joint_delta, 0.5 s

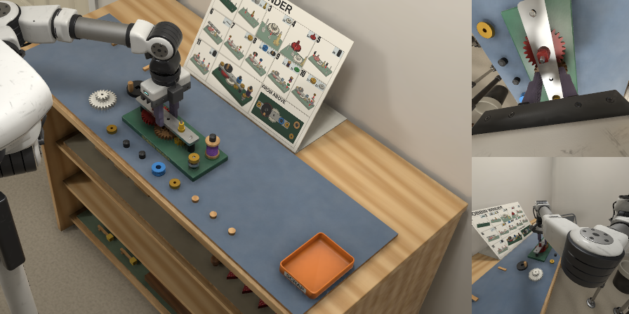R joints -63 93 85 123 85 92 33, 644 8 67, 0 0 -100, 100 -6 0, 31. Torso joints 592. Base. Camera -184 -929 1235, 53 45 -72, 69 -72 5

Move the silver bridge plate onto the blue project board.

R500508487499487507500495
